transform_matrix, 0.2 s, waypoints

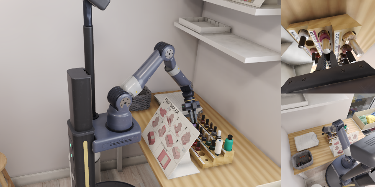R 549 -64 108, 0 -53 -85, 100 0 0, 15. Base. Camera -482 -1271 1034, 42 80 -44, 89 -45 4
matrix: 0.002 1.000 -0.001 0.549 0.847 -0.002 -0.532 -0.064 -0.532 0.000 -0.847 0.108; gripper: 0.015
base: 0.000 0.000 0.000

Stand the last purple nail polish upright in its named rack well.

matrix: 0.002 1.000 -0.001 0.550 0.847 -0.002 -0.532 -0.064 -0.532 0.000 -0.847 0.098; gripper: 0.011
